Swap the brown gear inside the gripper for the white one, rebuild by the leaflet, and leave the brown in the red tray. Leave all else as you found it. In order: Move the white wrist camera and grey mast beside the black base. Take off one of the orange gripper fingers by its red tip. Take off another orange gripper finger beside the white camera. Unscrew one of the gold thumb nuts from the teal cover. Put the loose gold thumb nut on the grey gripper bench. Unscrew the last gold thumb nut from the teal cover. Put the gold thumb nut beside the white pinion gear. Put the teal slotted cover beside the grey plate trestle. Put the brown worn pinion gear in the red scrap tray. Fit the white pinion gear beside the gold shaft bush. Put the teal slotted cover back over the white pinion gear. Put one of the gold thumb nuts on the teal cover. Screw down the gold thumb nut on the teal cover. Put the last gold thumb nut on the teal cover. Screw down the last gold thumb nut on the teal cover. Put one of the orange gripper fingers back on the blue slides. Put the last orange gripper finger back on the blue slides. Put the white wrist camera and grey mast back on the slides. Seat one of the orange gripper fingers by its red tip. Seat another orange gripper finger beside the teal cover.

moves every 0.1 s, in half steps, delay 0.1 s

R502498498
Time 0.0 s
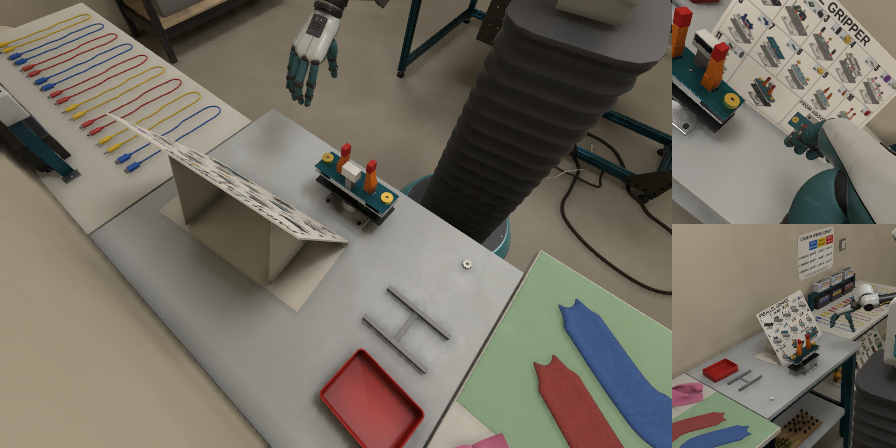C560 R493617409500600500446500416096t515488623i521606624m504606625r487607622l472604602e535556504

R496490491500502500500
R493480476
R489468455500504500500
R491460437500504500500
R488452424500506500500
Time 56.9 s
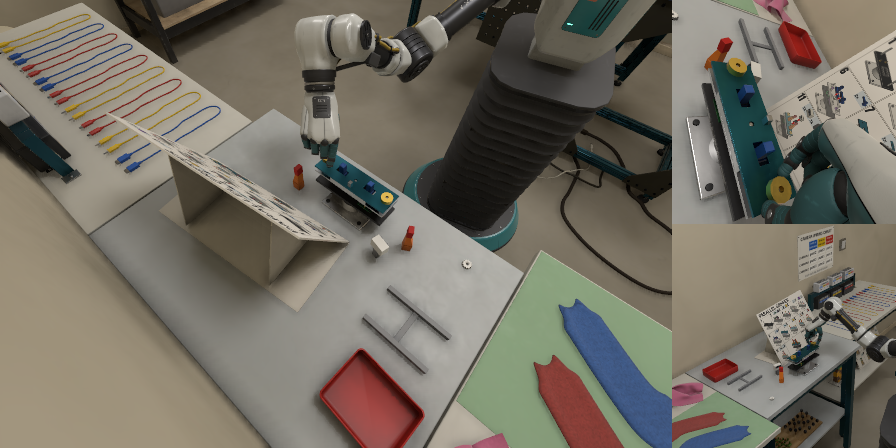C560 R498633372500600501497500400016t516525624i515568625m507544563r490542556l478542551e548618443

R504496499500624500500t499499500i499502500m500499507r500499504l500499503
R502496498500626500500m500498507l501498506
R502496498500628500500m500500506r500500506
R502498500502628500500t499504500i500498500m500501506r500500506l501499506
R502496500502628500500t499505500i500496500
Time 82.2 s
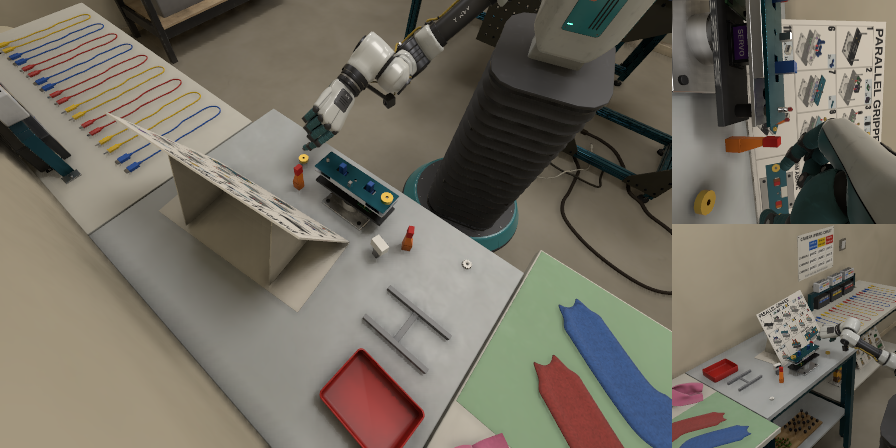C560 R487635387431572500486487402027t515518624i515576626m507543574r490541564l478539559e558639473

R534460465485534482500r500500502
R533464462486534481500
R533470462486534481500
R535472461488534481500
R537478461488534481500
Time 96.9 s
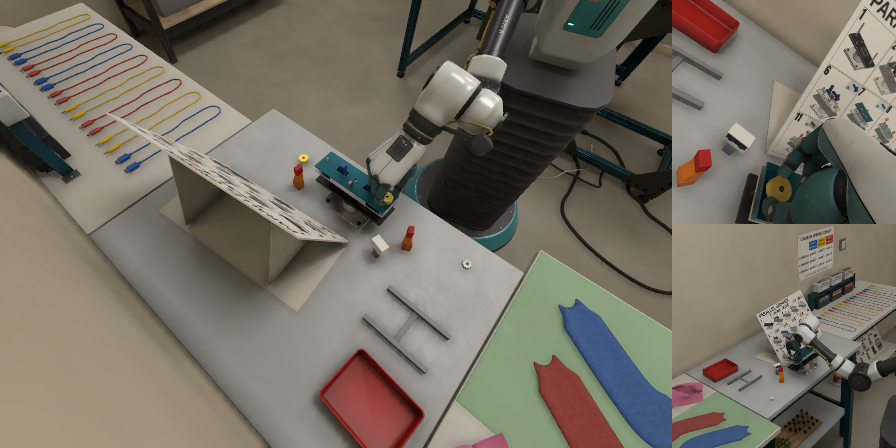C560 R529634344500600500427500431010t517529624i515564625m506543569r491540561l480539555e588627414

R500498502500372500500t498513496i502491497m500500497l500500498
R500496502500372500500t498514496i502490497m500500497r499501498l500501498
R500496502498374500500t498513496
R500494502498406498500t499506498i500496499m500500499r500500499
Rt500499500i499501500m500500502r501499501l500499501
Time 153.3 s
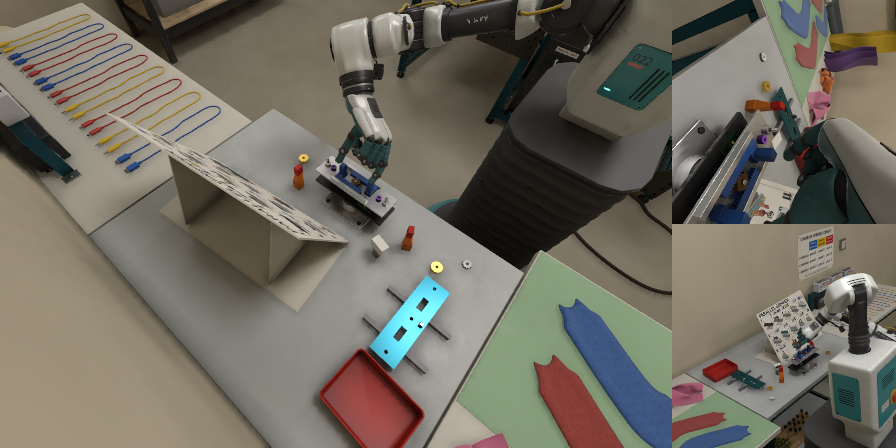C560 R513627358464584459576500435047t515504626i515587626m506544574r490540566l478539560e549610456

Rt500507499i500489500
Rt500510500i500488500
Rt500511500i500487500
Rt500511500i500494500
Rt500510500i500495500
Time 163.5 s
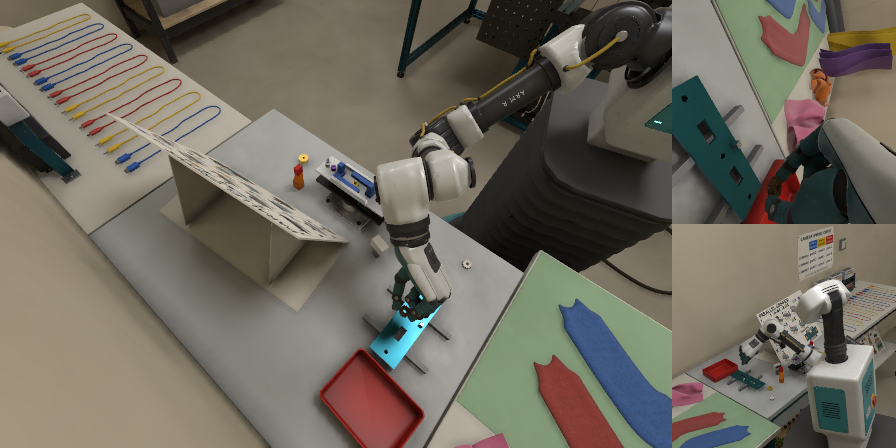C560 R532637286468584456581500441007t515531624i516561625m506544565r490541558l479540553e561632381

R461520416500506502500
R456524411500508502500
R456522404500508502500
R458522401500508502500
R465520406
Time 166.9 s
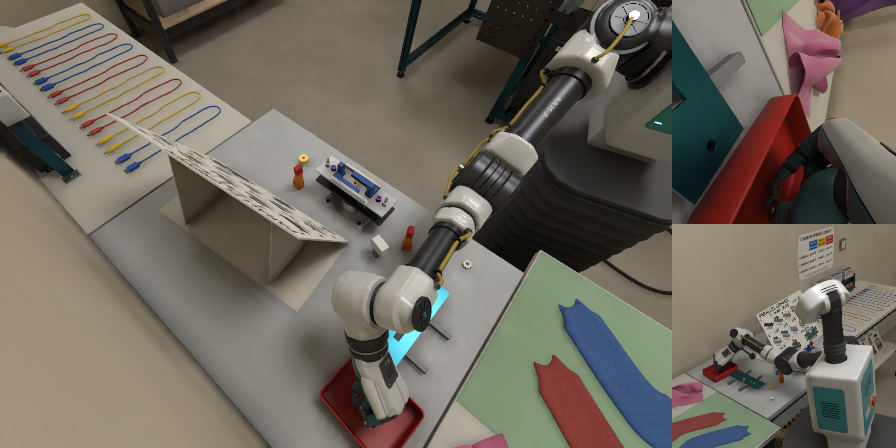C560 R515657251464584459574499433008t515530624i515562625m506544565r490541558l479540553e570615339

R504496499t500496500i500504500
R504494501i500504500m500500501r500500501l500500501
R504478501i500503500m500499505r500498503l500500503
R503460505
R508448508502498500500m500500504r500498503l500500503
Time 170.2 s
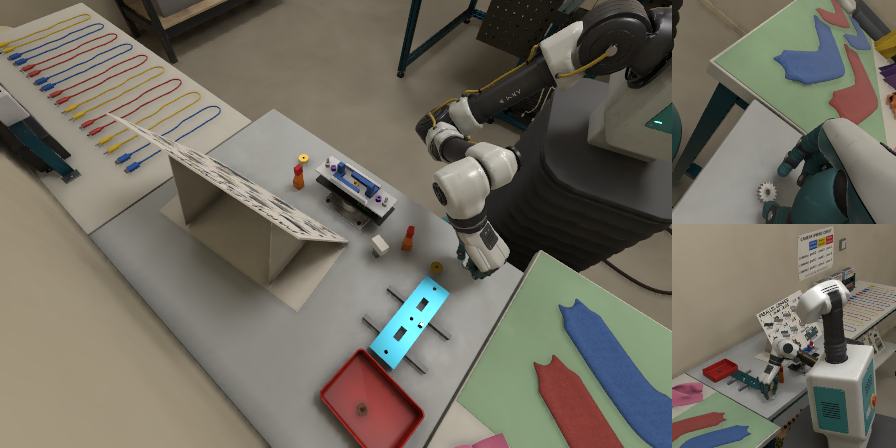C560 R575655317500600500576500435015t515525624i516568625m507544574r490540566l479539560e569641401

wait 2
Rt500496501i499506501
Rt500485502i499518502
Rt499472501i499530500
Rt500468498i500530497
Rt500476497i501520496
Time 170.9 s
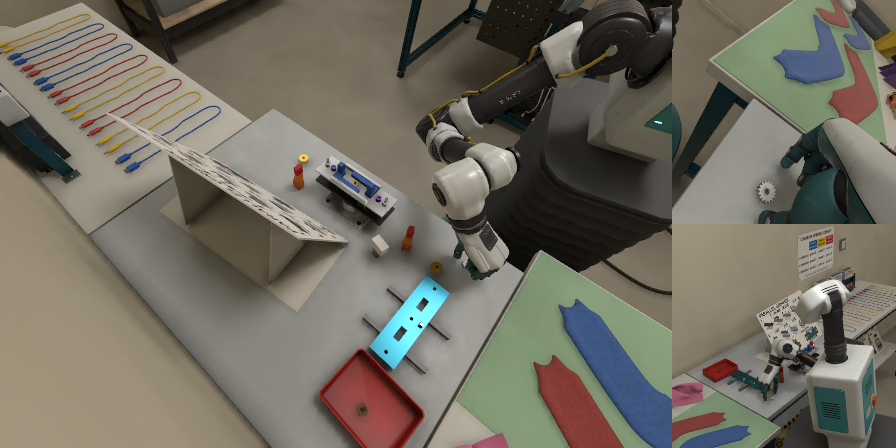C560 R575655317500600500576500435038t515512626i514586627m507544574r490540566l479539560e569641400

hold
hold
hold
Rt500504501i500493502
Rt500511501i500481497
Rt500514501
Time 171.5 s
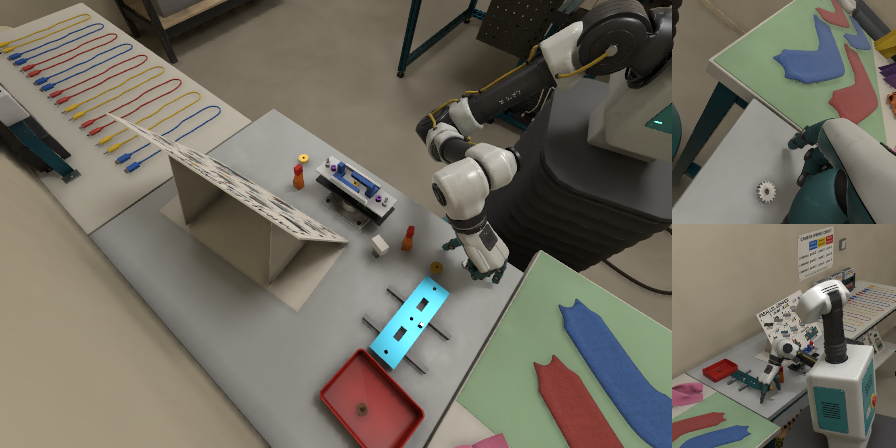C560 R575655317500600500576500435070t515489623i515604624m507544574r490540566l479539560e569641400

Rt500512498i500486490
Rt500510492i501488485
Rt500512485i501489488
Rt501511485i501490493
Rt501512489i501493498
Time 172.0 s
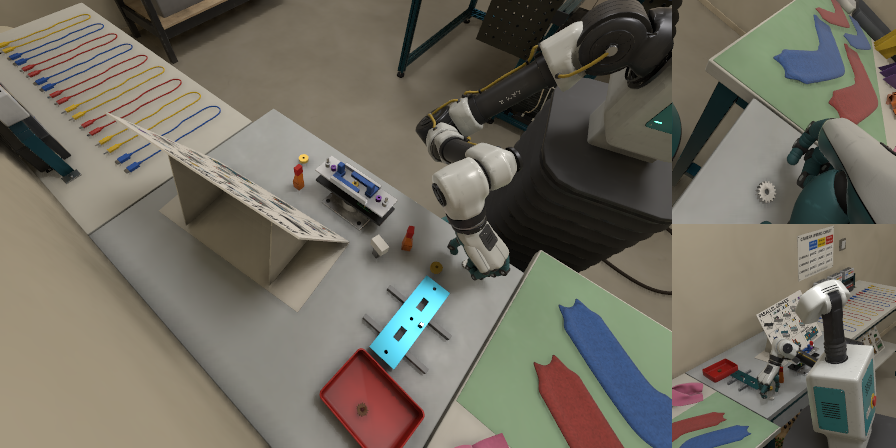C560 R575655317500600500576500435036t515509617i516576609m507544574r490540566l479539560e569641400

Rt500506497i500498499
Rt500502499i501497499m500500498r500500498l500500499
Rt500504499i500499500m499500500r499500500l500499500
hold
Rt501504499m500500501r500500501
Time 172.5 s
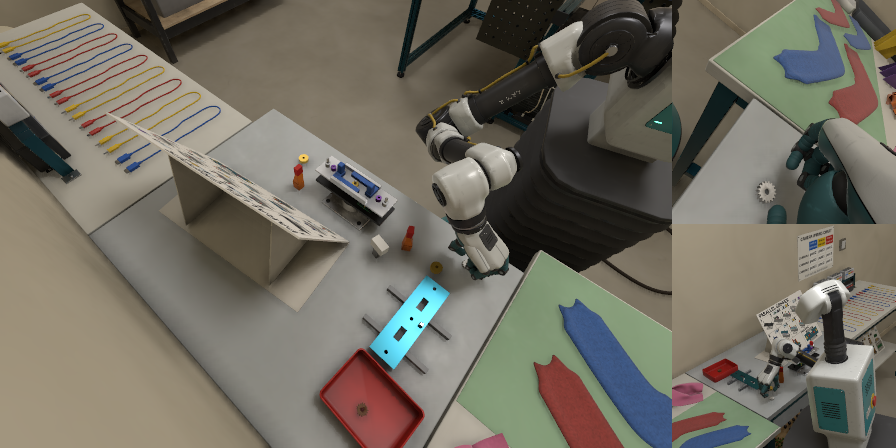C560 R575655317500600500576500435022t516519607i517570607m506544573r490540565l479539559e569641400

Rt500500499i500499500
Rt500502499i500497499m500500498r500500498l500501499
R502502500t500499500i500499500m500499500r500500499l500501500
R502508502t500503500i500498500m500500499r500500499l500501499
R502514502t501501501i500502501m500500501r500500501l500500501
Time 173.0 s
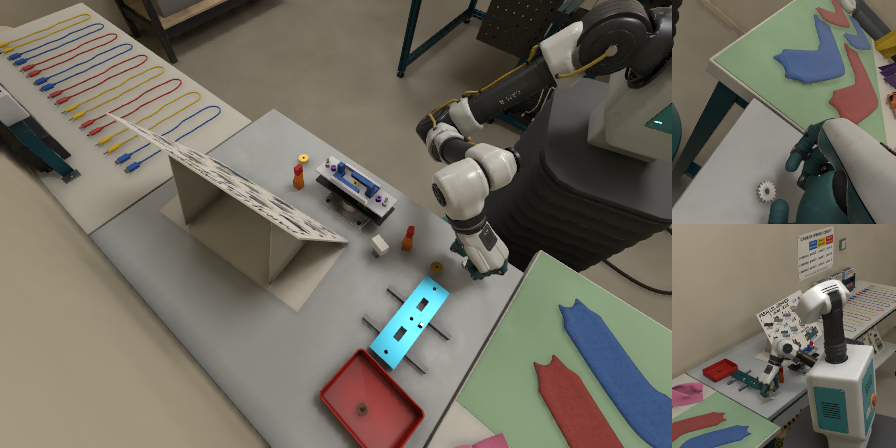C560 R575655317500600500576500435017t516523606i517568607m506543573r490540565l478539559e569641400

R502516502
R502516502
R502516500
R504514501
R504514501
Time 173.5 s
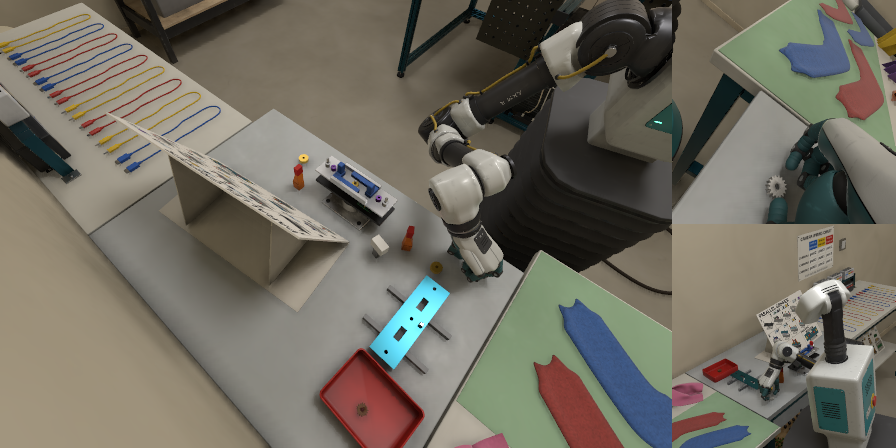C560 R574660317500600500576500435017t517525607i517570608m506544574r490540566l478539560e571642402

R503508503
hold
hold
Rt500505500i500495500
hold
Ri500495500
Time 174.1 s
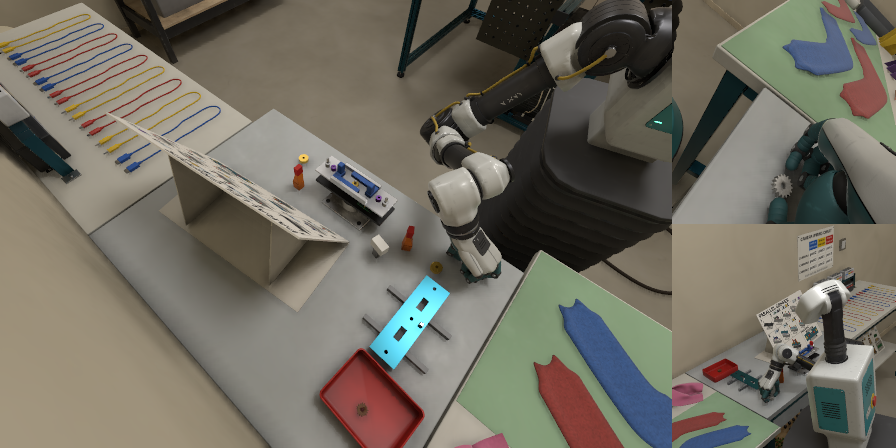C560 R575662318500600500576500435016t517525607i517569608m506544574r490540566l478539560e573643402

Ri501495500
Ri501495500
Rt500501500i501495500
Rt500503500i500495500
Rt500500499i500499499
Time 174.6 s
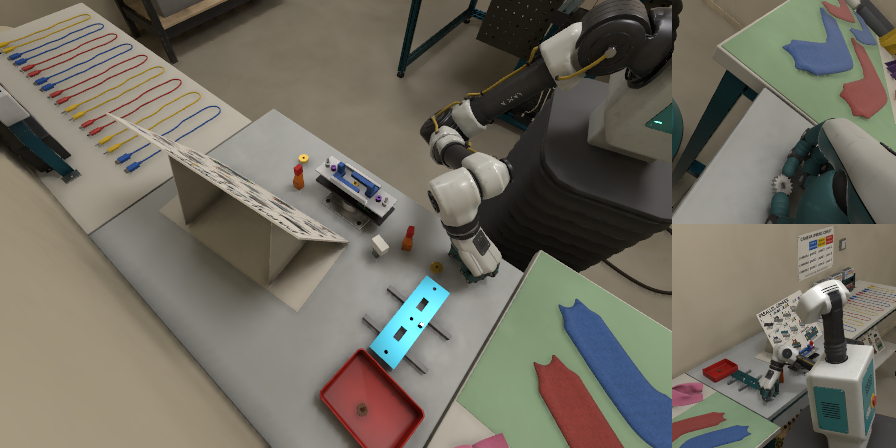C560 R575662318500600500576500435008t517530607i518561608m506543574r490540566l478539560e573643402

Rt500502498i500497498m500500498r500500498l501500498
Rt501503498m500500497r500500497
Rt501504498i501496498m500500497l501500497
Rt500503499m500500497r500500497l501500497
Ri501495498m500500497r500500497
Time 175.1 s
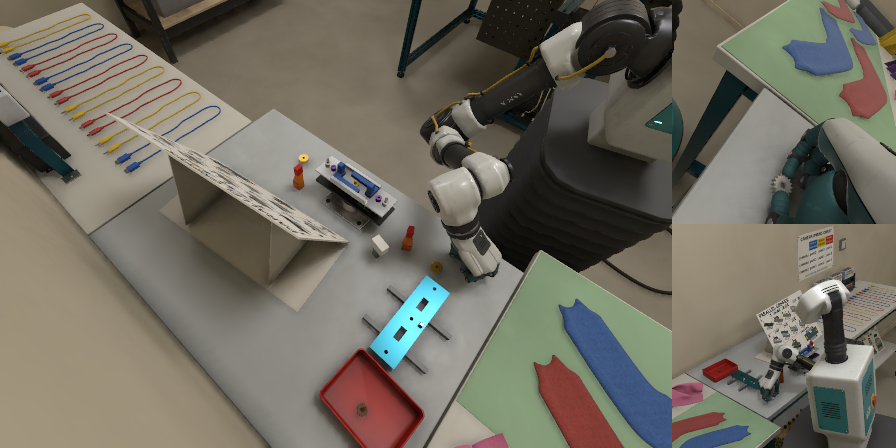C560 R575661318500600500576500435006t518531606i518561608m506544571r490540563l479539557e573643402

Rm500500497r500500497l500500498
Rm500500497r500500497l500500498
hold
R502496500m500500497r500501498l500501498
R502490500
R502482500
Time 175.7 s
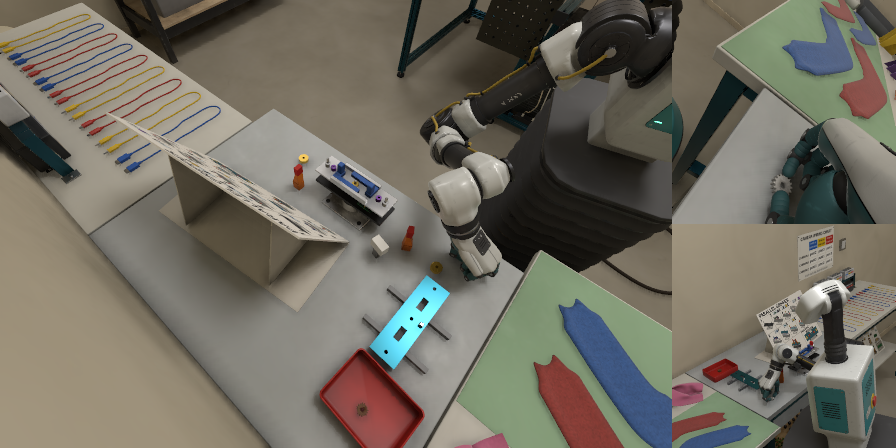C560 R575661318500600500576500435006t518531607i518561608m506544566r490540559l479540554e572643402

R502476500m500501499r500501499l500501499
R502472500
R502468500
R502472500r499501499
hold
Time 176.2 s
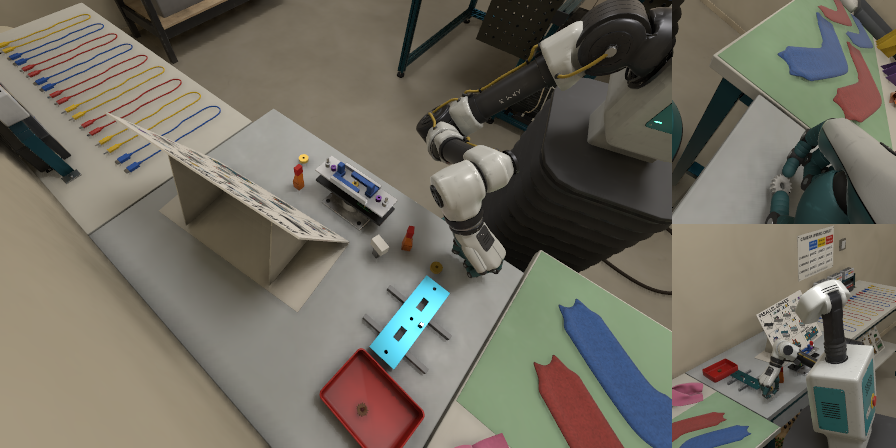C560 R575657318500600500576500435007t518531607i518561608m506545564r490541558l478541552e569641402

hold
R502496500
hold
hold
B498497500
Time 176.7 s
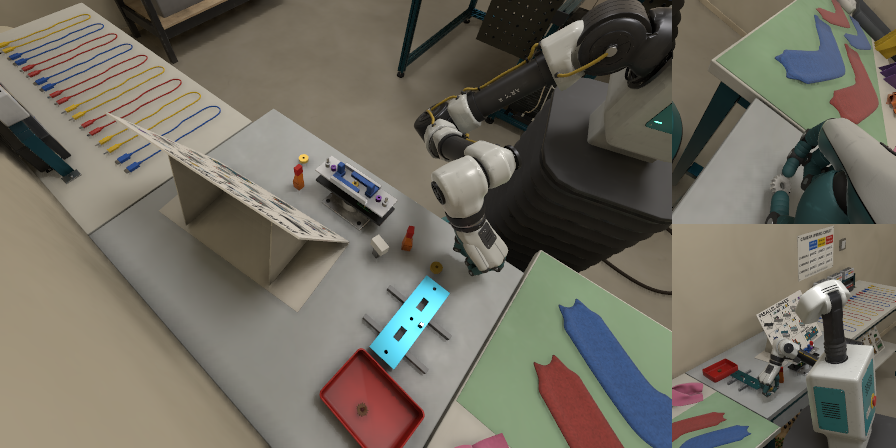C560 R574655318500600500576500435007t518531607i518561608m506545564r490542557l478541552e568639402

B494492500
B489485499
B484478499
B480473499
B476468499
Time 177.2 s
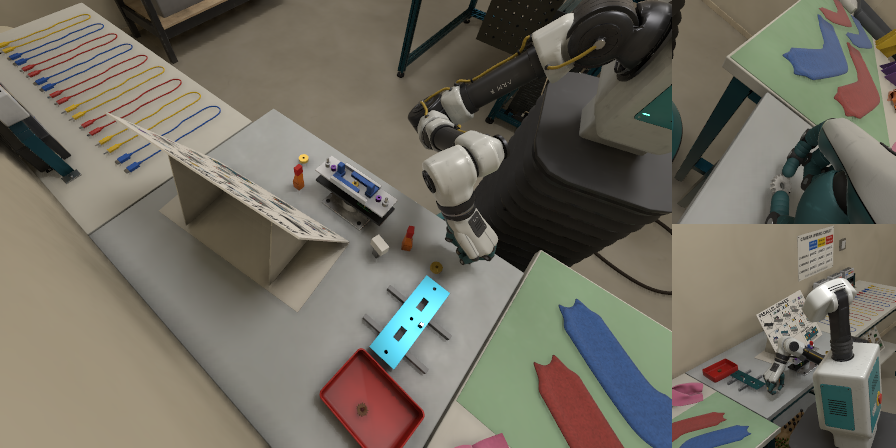C560 R570655325500600500576500435007t518531607i518561608m506545564r490542557l478541552e564639409

B473465498
B472463498
B472462498
B472462499
B473463499
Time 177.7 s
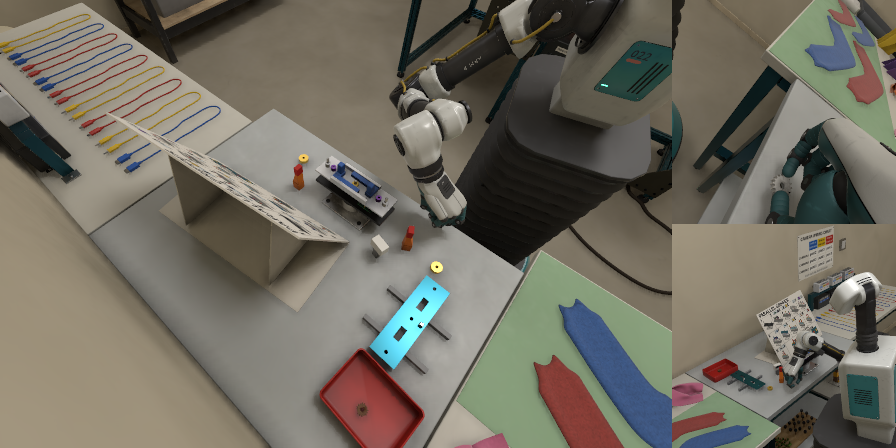C560 R559655347500600500576500435007t518531607i518561608m506545564r490542557l478541552e554639429

B475467499
B478471498
B482476499
B487481499
B492488500
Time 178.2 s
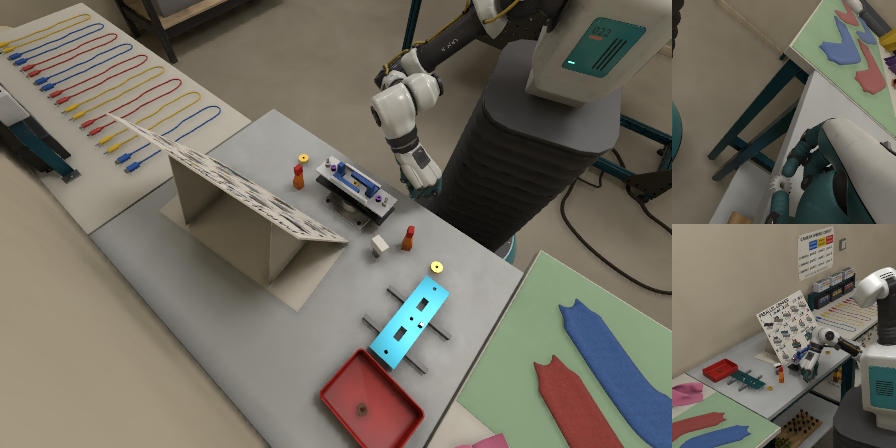C560 R550655364500600500575500434007t518531607i518561608m506545564r490542557l478541552e545640447

hold
hold
hold
R498482498500506500500 B500500500
R490466500500514500500
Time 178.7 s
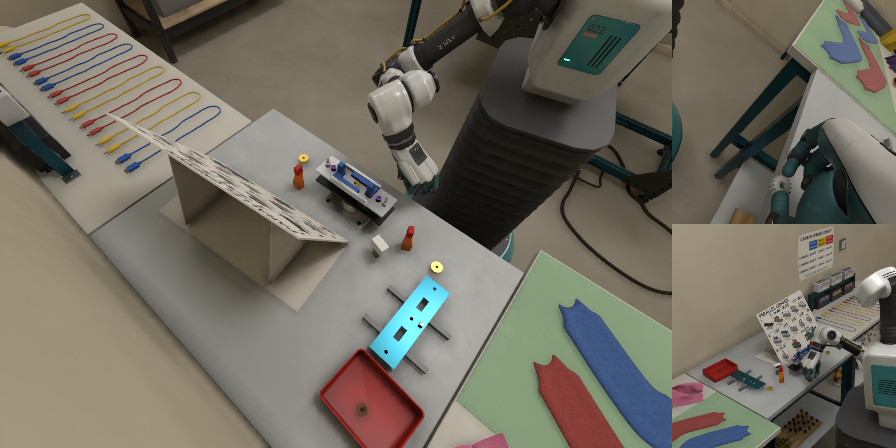C560 R549655366500600500575500434007t518531607i518561608m506545564r490542557l478541552e544640450

R480446498500524500500
R472438496500530500500
R463438492500536500500
R457442493500538498500
R451450491500540498500
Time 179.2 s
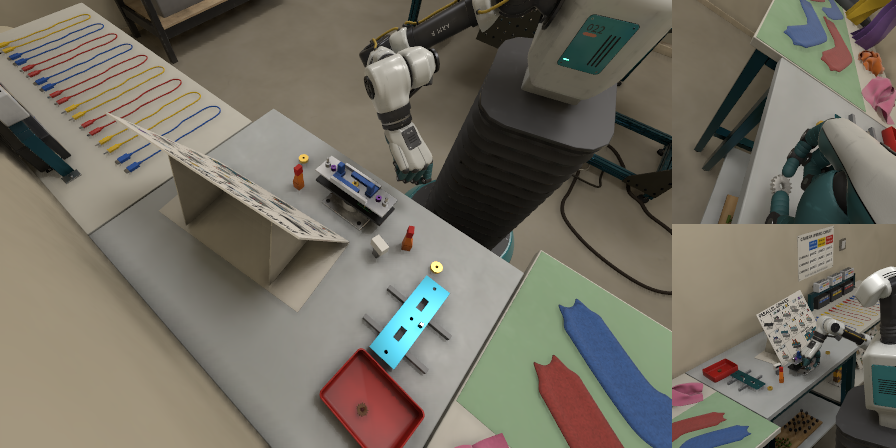C560 R542642365500600500558500419007t518531607i518561608m506545564r490542557l478541552e534628454

R449456491500542500500
R447462488500542500500
R446462486500542500500
R442466483500540500500
R440468485500540500500
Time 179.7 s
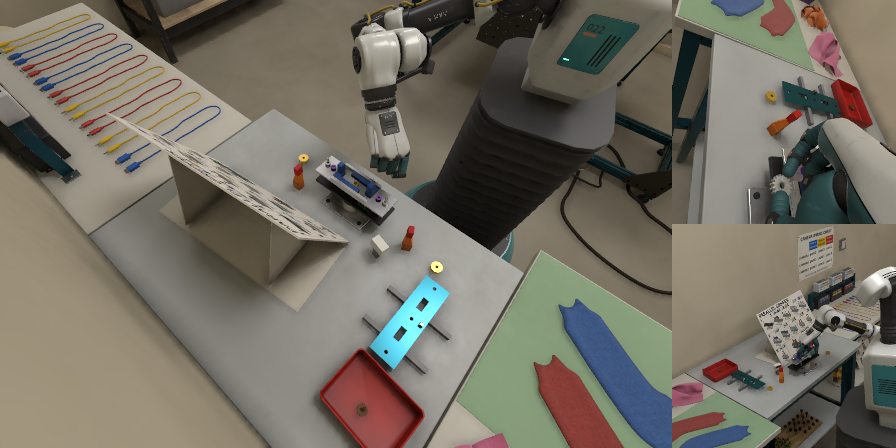C560 R529633362501600500528500404007t518531607i518561608m506545564r490542557l478541552e526616458

R437478486502540500500
R439488487502536500500
R452506487500530500500
R465520490500524502500
R480528496500516502500
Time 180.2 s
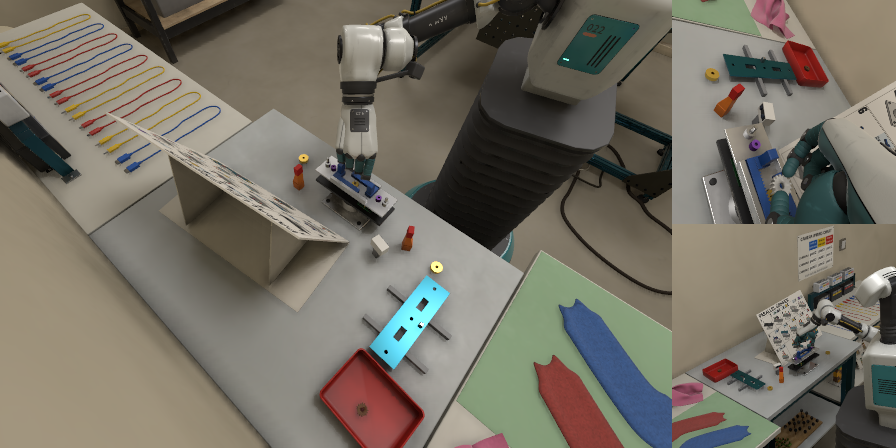C560 R515631359502600501498501400007t518531607i518561608m506545564r490542557l478541552e527619452

R495528497500510502500
R500518500
hold
R502498500
hold
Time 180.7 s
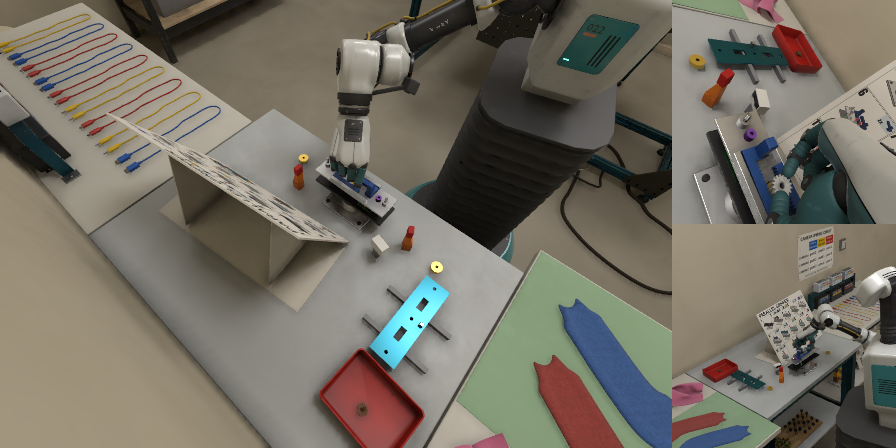C560 R513636359501600500492500400007t518531607i518561608m506545564r490542557l478541552e530624452

hold
R500498498503500497500
R499498496504500493500
R499500494502500490500
R501502494502500492500t499503498
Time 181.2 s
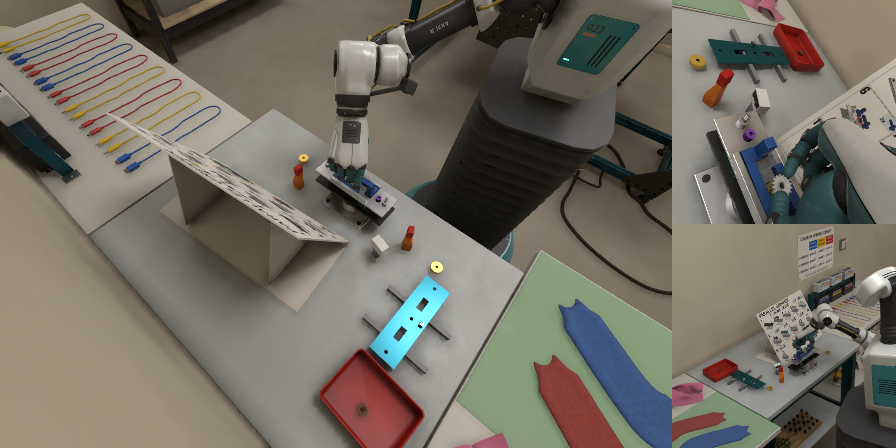C560 R513636358504600502492502400007t518531607i518561608m506545564r490542557l478541552e530625450

R500502498
R502500498500500498500
hold
R504496501
hold
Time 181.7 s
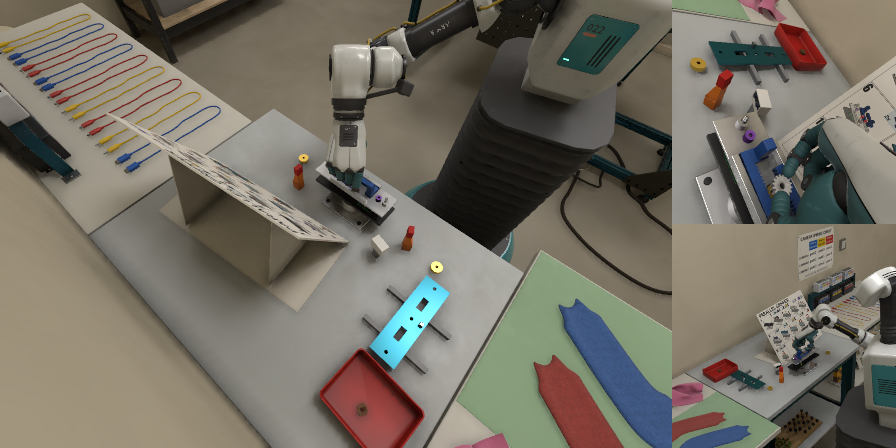C560 R513637358508600502492503400007t517531607i518561608m506545564r490542557l478541552e530626448

hold
R502498500
R500502500
R500504502
R500506502
R500504502
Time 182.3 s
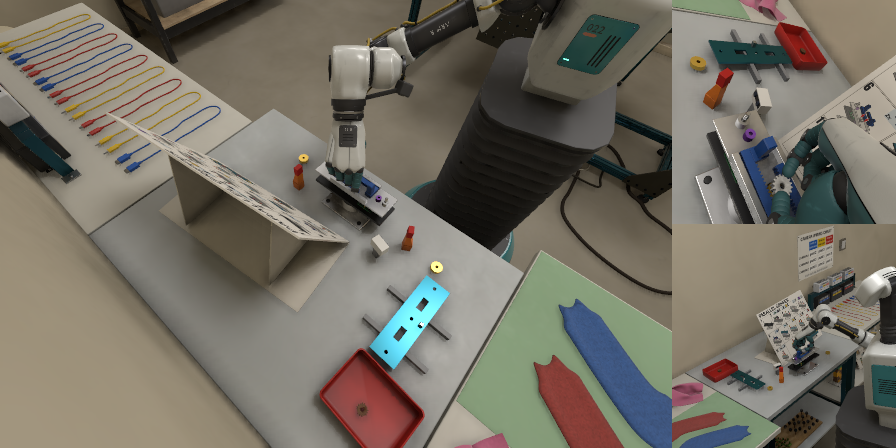C560 R512638358508600502492503400007t517531607i518561608m506545564r490542557l478541552e530626449

R500506500
R502504500
R502502500
hold
hold
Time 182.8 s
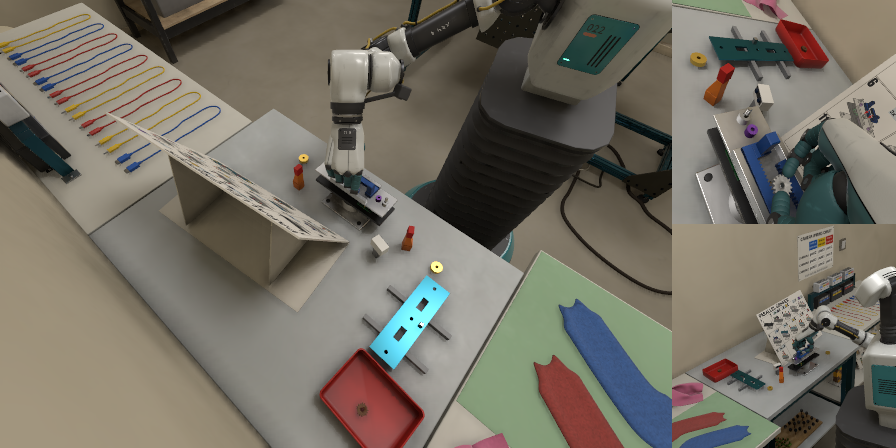C560 R512640358508600502492503400007t517531607i518561608m506545564r490542557l478541552e531626449

Rt500501499i501497499
Rt499500500i500499500
Rt500498500i500502500
Rt500495501i499505500
Rt500494500i499508500m500499502r500500502l500500502
Rt500496500i499508500m500499506l500500503
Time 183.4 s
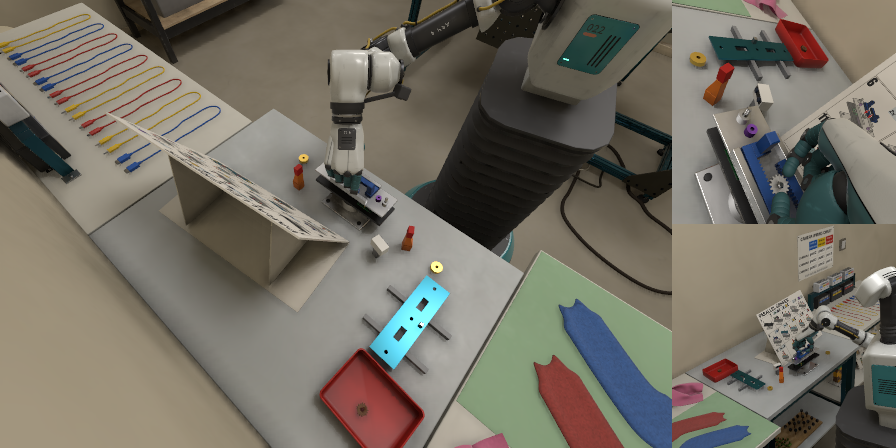C560 R512640358508600502492503400009t517529607i518562608m506545564r490542557l478541552e531626449

Rt500499499i499506499m500499507r500499506l501498505
Rm500500506r500500504l500499503
R502490498m500500504r500500504
R502478498i499500501m500500503r500500502l500500502
R502462498i500498501r500500502
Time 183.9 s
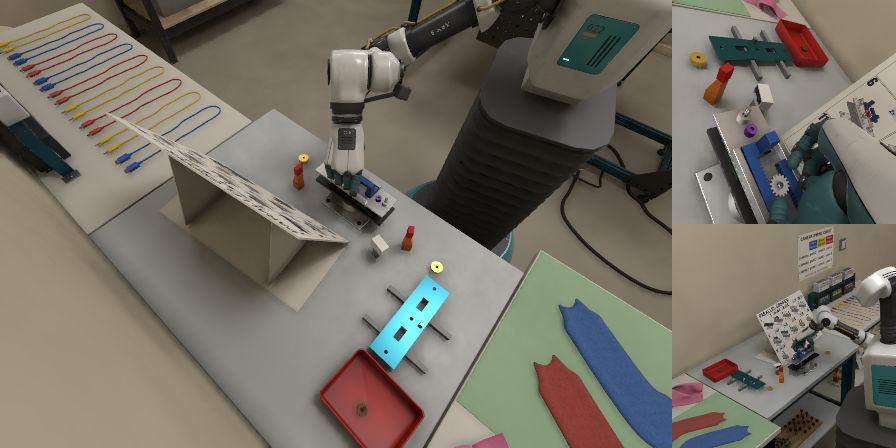C560 R512640358508600502492503400016t517526606i517571607m506543572r490541563l478540557e531626449

R500452500500500500500
R500452500i500498500r500499501
R500458500r500499501l501500501
R504472501
Rr500500501l501499501
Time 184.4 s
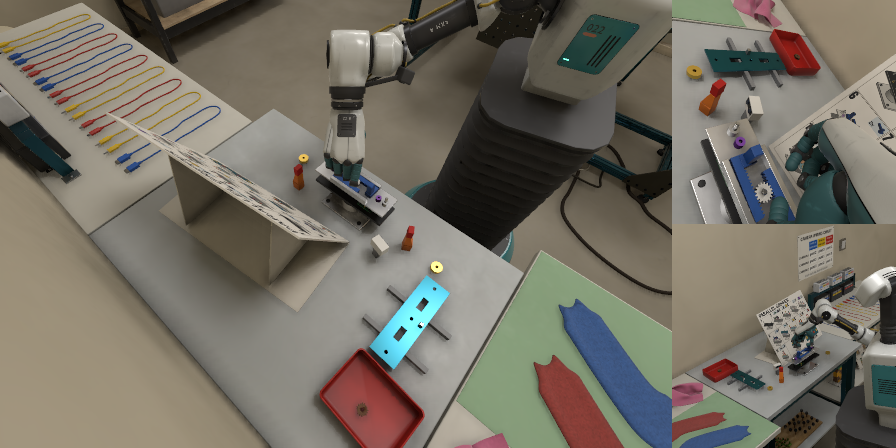C560 R512631358508600502492503400015t517526606i517569608m506543574r490541565l478540559e528622447

hold
R502494500
hold
R502496498
R510500484500496500500
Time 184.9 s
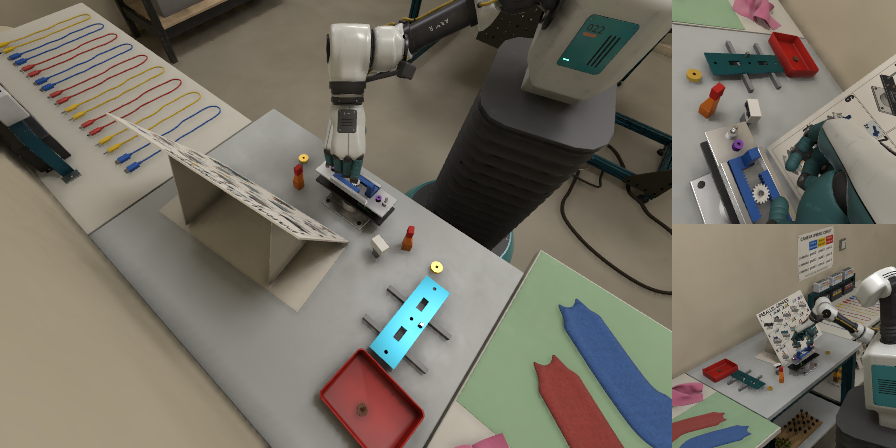C560 R512629358508600502492503400015t517526606i517569608m506543574r490540566l479539560e527621446

R517500467500492500500
R527502441498484502500
R534502421498478502500
R543506405498470502500
R549510398499462504500
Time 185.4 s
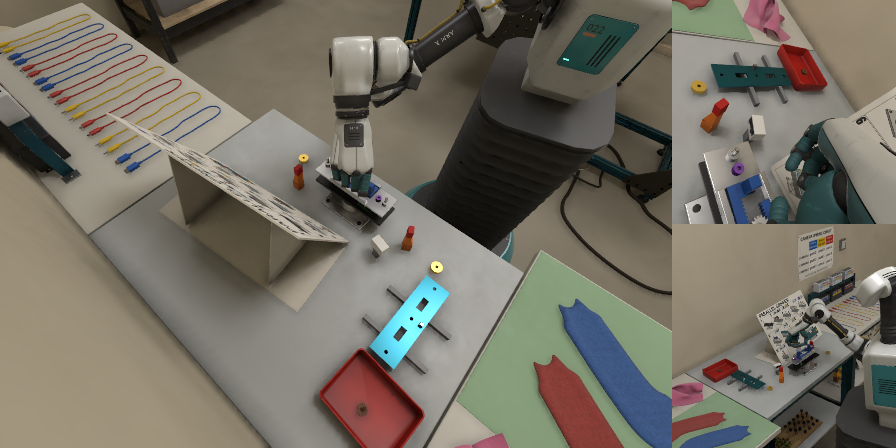C560 R515630348508600502501502400015t517526606i517569608m506543574r490540566l479539560e535631428

R549512400497460505500
R546512402497458503500
R544512403497460503500
R543512405495460503500
R543512407495460503500
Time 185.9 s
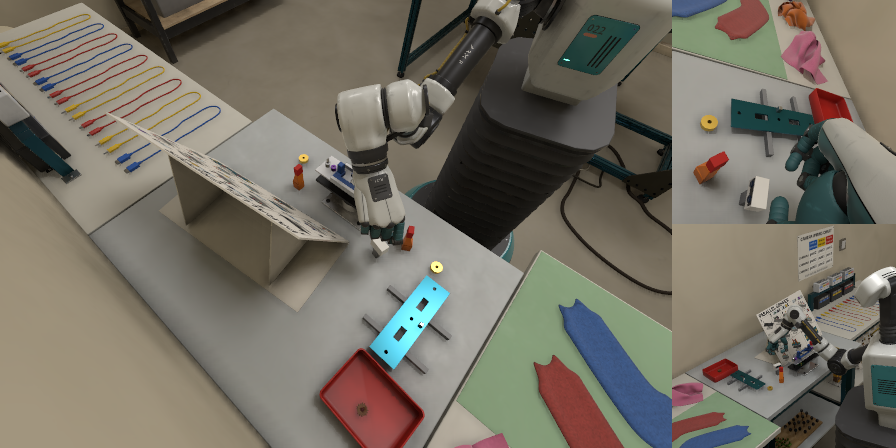C560 R526633324505600503533501406015t517526606i517569608m506543574r490540566l479539560e552631396

R544512411495460503500
R547518408495460505500
R547526408495462505500
R539532416495468503500
R530536429498474502500
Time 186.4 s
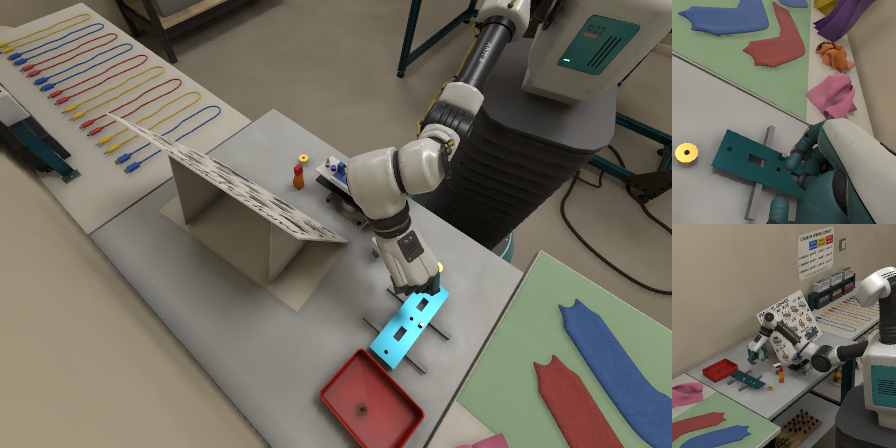C560 R536639301502600501563499422015t517526606i517569608m506543574r490540566l479539560e561618377

R519538451498482502500
R513536470497488503500
R505526489498494502500
R503510497498496502500
hold
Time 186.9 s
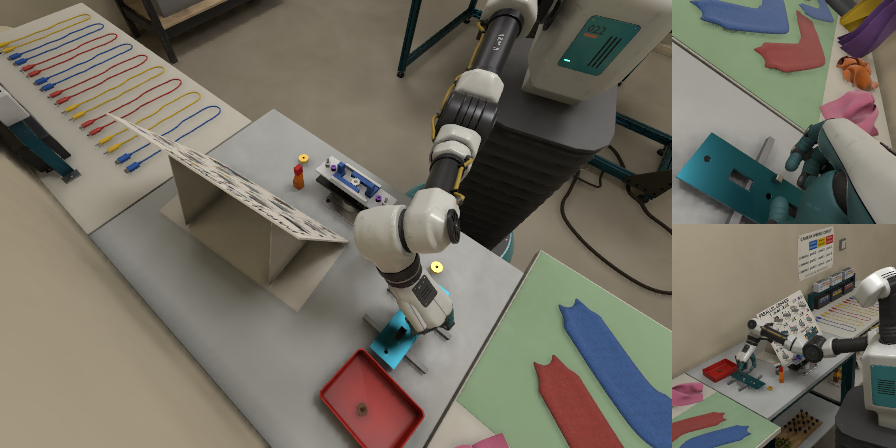C560 R541648290501600500574499433015t517526606i517569608m506543574r490540566l479539560e564605369

hold
hold
hold
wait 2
R503496505
hold
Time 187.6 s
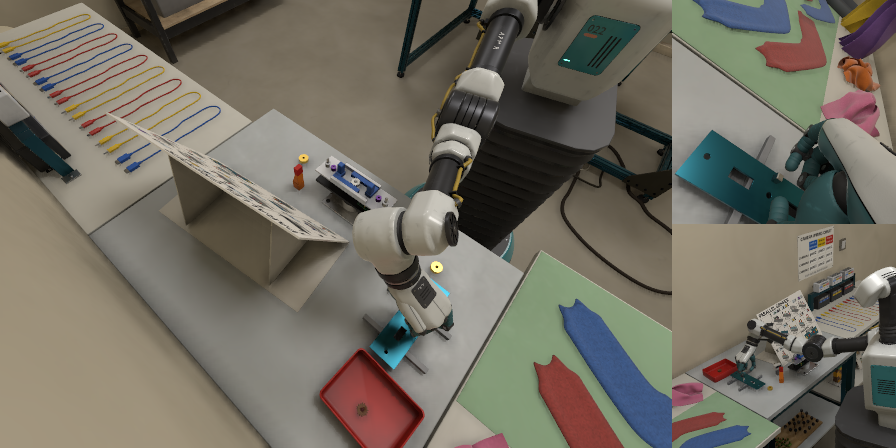C560 R540648289501600499574499433015t517526606i517569608m506543574r490540566l479539560e564604369

hold
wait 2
Rt501496506i500505508m500500507
Rt501485515i501518516m499508527
Rt499472517i502530516m499533546
Rt499469511i506530508m500556543
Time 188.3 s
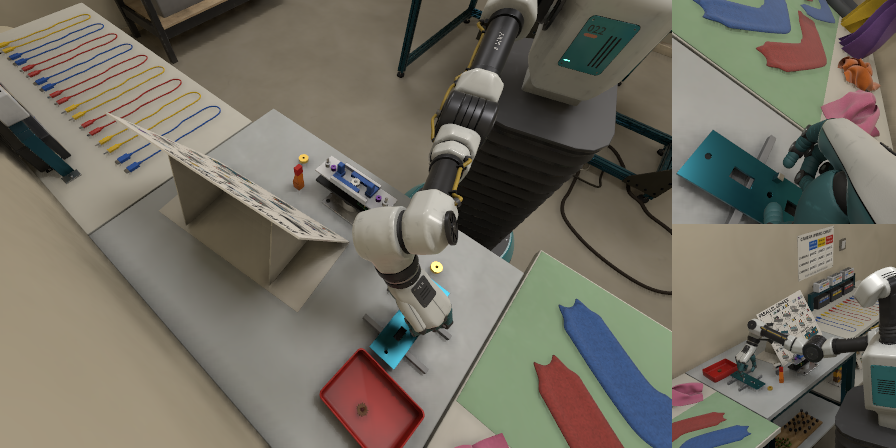C560 R540648290501600500574499433031t518517617i517581621m505545591r490540566l479539560e564605369

Rt498477502i503515501m501551523
Rt498488499i505507499m501535505
hold
hold
R503506495500502500500t500512501i500491501m500491500
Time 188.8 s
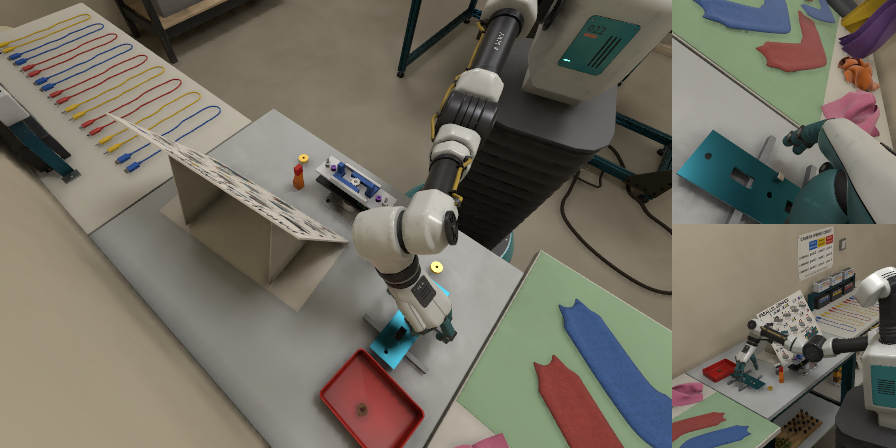C560 R540648290501600500574499433096t515488623i524605624m506605625r490540566l479539560e564605369

R504516491t500515501i500485501m500488500
R504524493m500488500
R502524498t500505500i500496500m500495500
R503524503t500503500i500499500m500499500
R503520503498500502500t500509500i500494500m500494500
